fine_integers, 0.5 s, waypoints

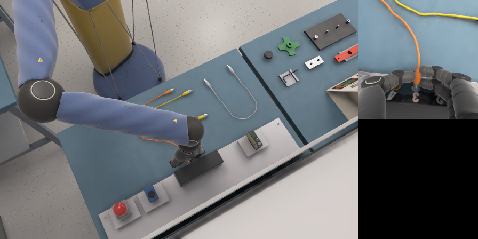R 852 -328 45, 0 0 -100, 29 96 1, 6, tips 0 -17 158, 15 11 160, -15 13 160. Camera 1003 -560 1274, -22 26 -94, 74 67 1
85170,-32803,4467,4625,31052,75,647,0,-1690,15818,1517,1104,15962,-1517,1310,16013

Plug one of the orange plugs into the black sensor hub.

86030,-33110,4498,4653,31027,77,0,0,-122,14852,1517,-142,15286,-1517,-79,15282
